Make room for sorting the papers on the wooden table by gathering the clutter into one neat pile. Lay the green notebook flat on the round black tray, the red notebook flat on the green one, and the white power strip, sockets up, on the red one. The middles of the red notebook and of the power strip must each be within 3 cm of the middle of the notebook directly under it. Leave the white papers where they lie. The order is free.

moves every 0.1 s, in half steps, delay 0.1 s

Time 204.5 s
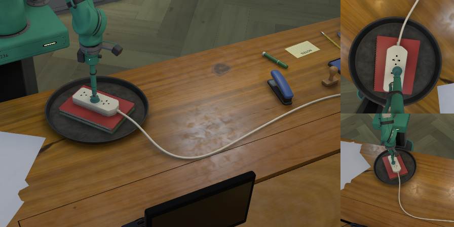C540 R446773585500600500481500402040e397625626

R499460501504502496500
R497450500508506485500
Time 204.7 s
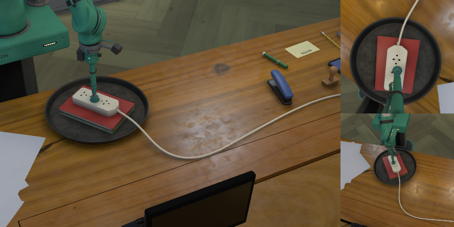C540 R446769585501600501480502402040e395623627

R496452499513512477500
R496454499516514474500
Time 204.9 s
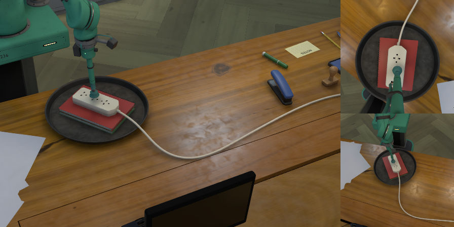C540 R446765585508600504478506403040e392622628

R497456497517512472500
R494456497517512472500
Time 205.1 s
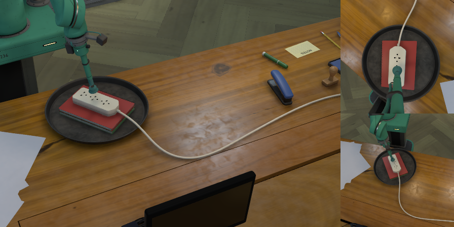C540 R445761585518598509474514405040e386619629

R493454496517514472500
R491454498517514472500
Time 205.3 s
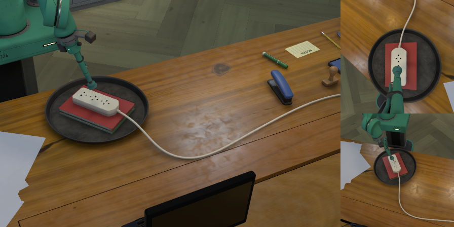C540 R445755585532594515470525408040e379617630

R491456498517514472500
R489458498517514472500
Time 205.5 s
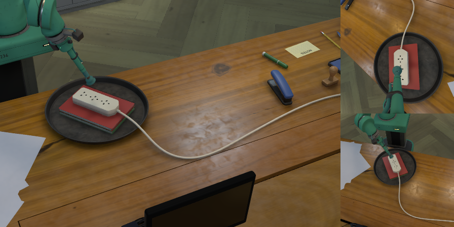C540 R444750584542589519469534411040e375616630

R487458496515512471500
R487460496516512474500
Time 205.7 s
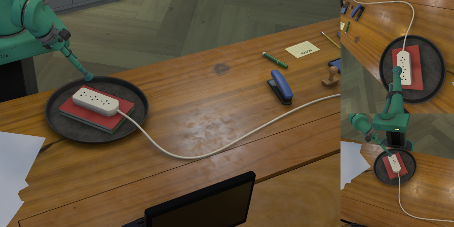C540 R442745584553582522469543415040e372616630

R488464495514512478500
R490470496512508481500
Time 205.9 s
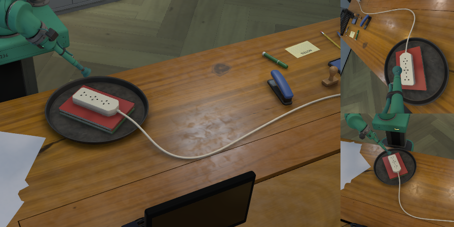C540 R441742584559577523469549418040e370616630

R493478496508506485500
R496488499
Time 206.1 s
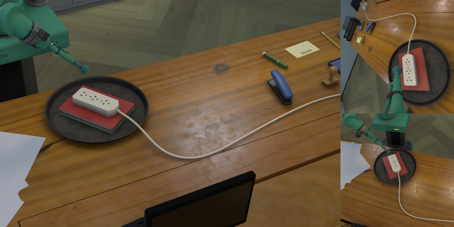C540 R440739583565572524470554421040e369616629

hold
R500498500501500499500
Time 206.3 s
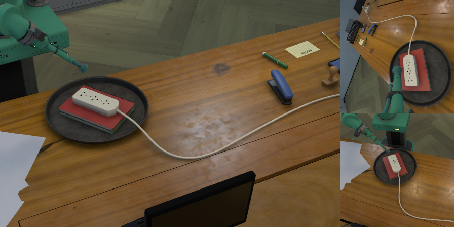C540 R440738583566571524470555422040e368616629

hold
R500500500500500500500
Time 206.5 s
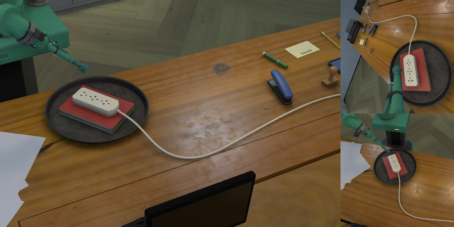C540 R440738583567570524470555422040e368616629

hold
hold
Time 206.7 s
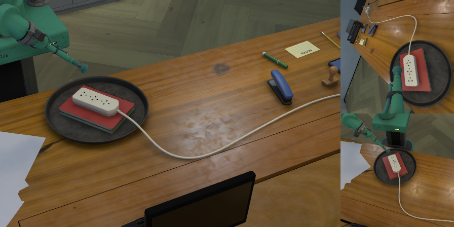C540 R440738583567571524470555422040e368616629

hold
hold
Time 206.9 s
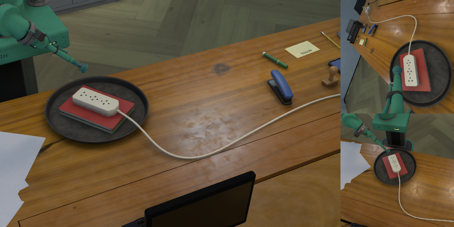C540 R440739583566571524470555422040e368616629

hold
hold
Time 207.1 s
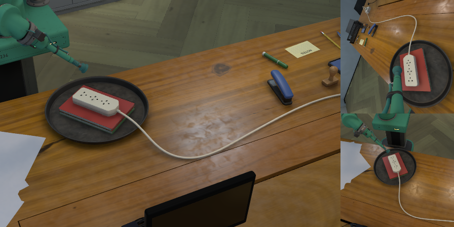C540 R440739583566571524470555422040e368616629

hold
hold
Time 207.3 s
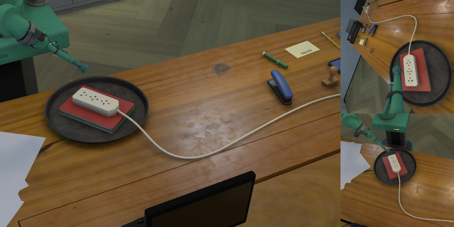C540 R440739583566571524470555422040e368616629

hold
hold
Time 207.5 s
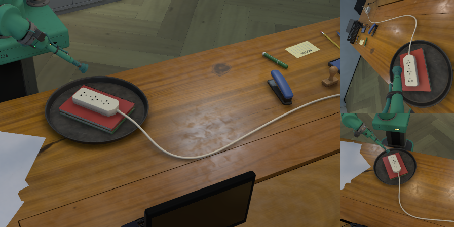C540 R440739583566571524470555422040e368616629

done
